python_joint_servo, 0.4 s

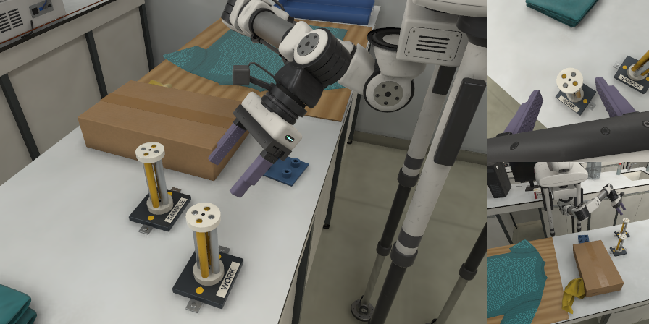R joints -3 111 -70 126 -105 91 85, 456 442 245, 49 49 -72, 72 -70 1, 78. Torso joints 648. Base. Camera 262 884 634, 28 -74 -61, -94 -35 -1
arm.servo_j([-0.049, 1.942, -1.217, 2.192, -1.831, 1.582, 1.491])
arm.gripper.move(0.078)
torso.move(0.648)
base.move(0.000, 0.000, 0.000)

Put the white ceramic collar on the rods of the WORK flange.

arm.servo_j([-0.042, 1.971, -1.156, 2.187, -1.773, 1.614, 1.484])
